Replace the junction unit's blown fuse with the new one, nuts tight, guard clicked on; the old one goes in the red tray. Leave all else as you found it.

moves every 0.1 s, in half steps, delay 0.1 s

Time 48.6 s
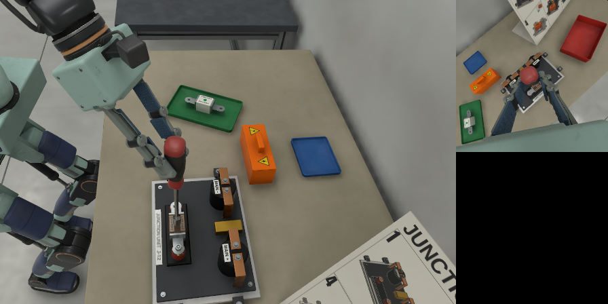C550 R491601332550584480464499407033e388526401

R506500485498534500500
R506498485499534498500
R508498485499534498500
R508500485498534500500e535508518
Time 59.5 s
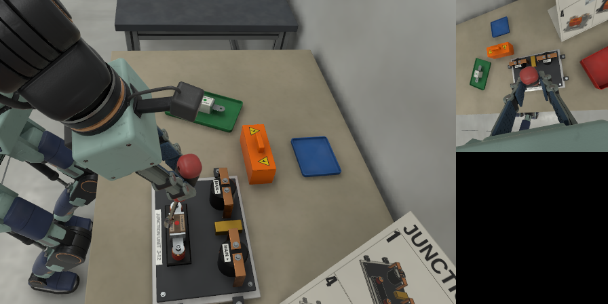C550 R496597321533591526523519404033e416544372

R508518508513522522500
R504520507513522522500
R504522509513522522500
R502524509511522523500
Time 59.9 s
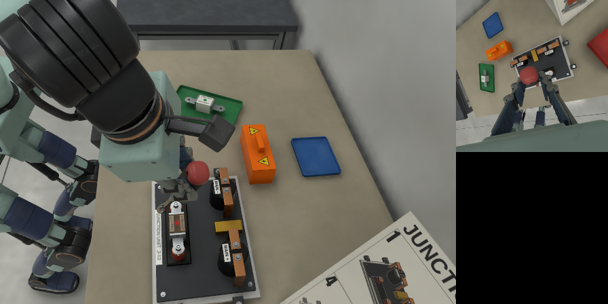C550 R498601323522593530503530405033e424552368

R501526506511520523500
R499528506513520522500
R497530505513522522500
R495530505513522524500
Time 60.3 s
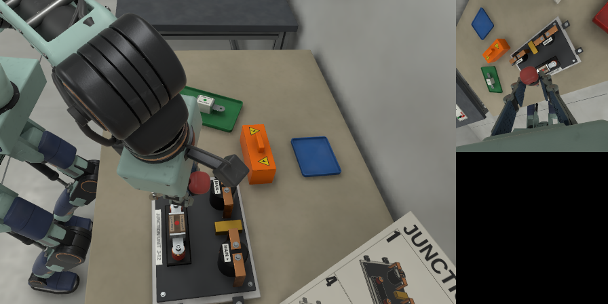C550 R498608324510593536479538410033e431563362

R492532506511520523500
R491530504510518519500
R488524505511514515500
R488522505509514514500e496524472
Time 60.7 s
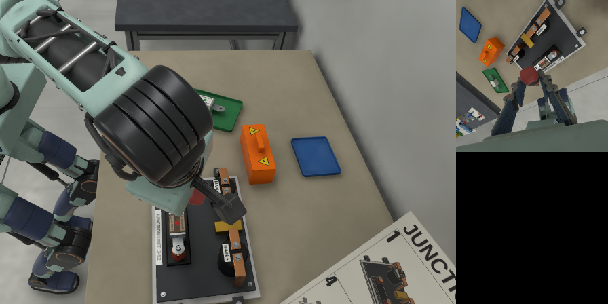C550 R496613325502591542463539416033e434570358

R493522504509512514500e487522470
R491518504507512512500e484518465
R489520504507512512500e482516471
R488520505507512512500e484516474
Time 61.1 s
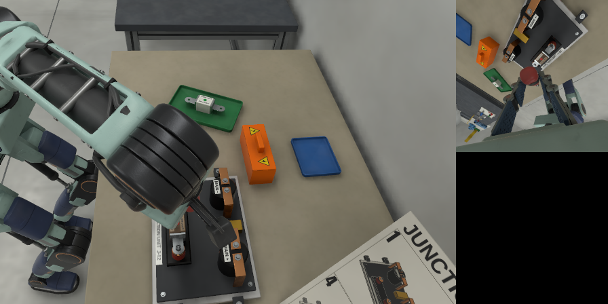C550 R494619326497588548449540424033e431576350

R484526508508516516500e487512478
R479534509511520521500e489512485
R474538512513522524500e490510483
R473536512513520524500e488508483
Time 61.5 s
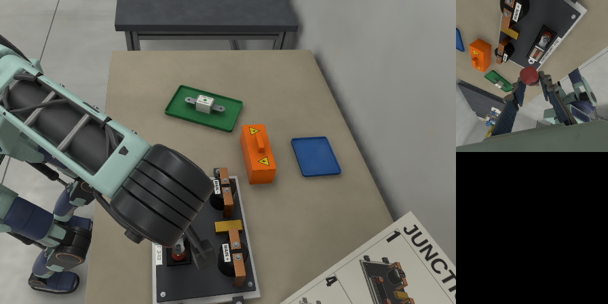C550 R490626328492583555433536435033e428578346

R469536511513520524500e485508484
R466538513513520524500e481502483
R462540514513522524500
R462536514513522524500
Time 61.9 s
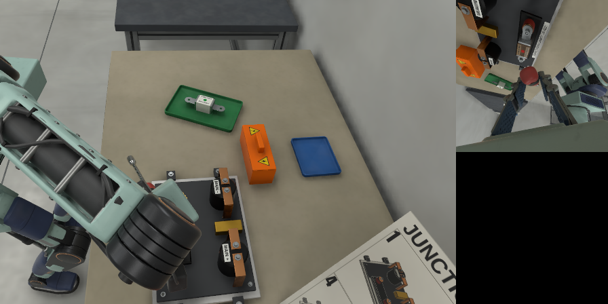C550 R483635331487575564418529450033e423578342

R459536515513522524500
R457540519513520524500
R452538520511520523500
R452538520511522523500
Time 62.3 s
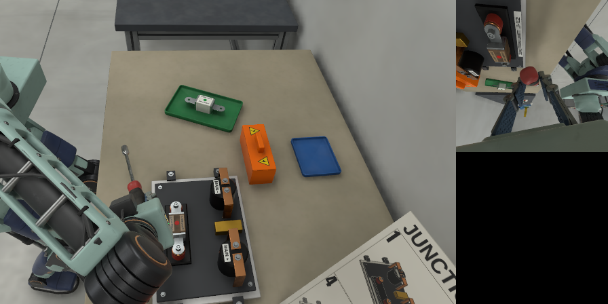C550 R474642334486568572408519464033e419577339

R452538520513522524500
R455540516513520522500
R466538513508512516500
R474536512504506509500
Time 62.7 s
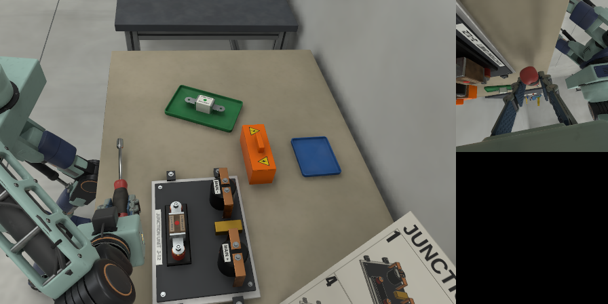C550 R464651338487559580402505480033e413576336

R481536510503506507500
R484534507503506505500
R491526504
R498518501
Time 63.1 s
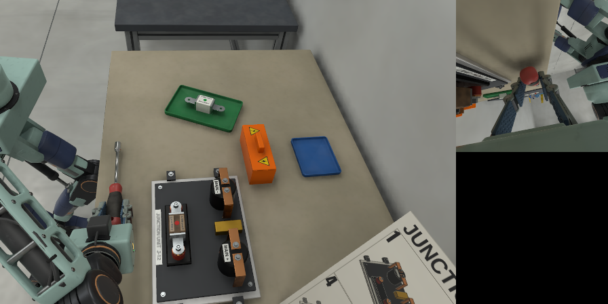C550 R460659340488556582401501485033e412577335

R500512500
R502508500
hold
R500500500
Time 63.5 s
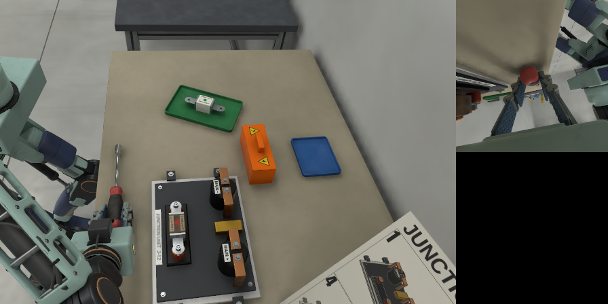C550 R460661340488556582401501484033e412578334

hold
hold
R500500500
R498502500
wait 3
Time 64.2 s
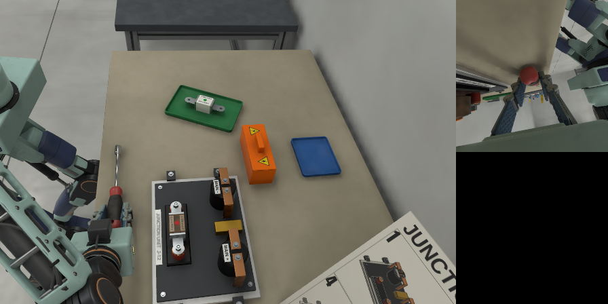C550 R460662340488556582401501485033e412578334

R500500500500500502517
hold
hold
hold
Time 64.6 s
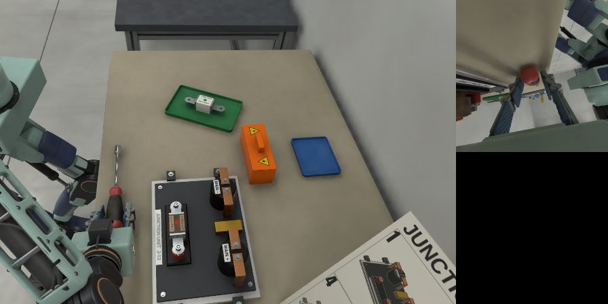C550 R460662340487556582401500485050e412578334

hold
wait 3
R502478500496500499500
R502458499492500498500
R507452497490500498500
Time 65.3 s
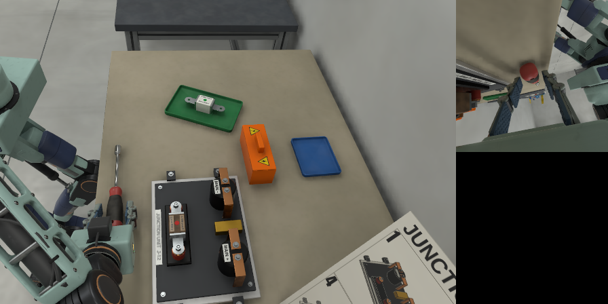C550 R460657340488559580401501485050e411574336

R512458495488502499496
R521468489482502498500
R529478482474504496492e498464524
R536486478468504497500e500466527
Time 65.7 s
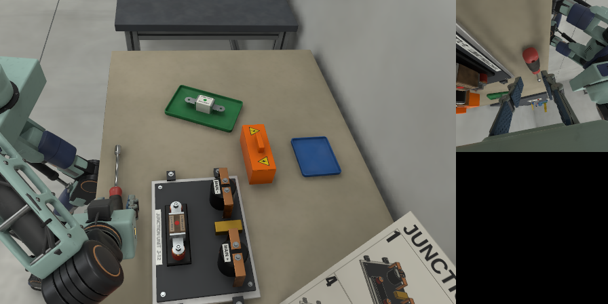C550 R464650338490567573401501486044e411568340

R539488476468504497496e507468530
R543490475468504497500e511472531
R541492475468504497496
R541492475468504497500
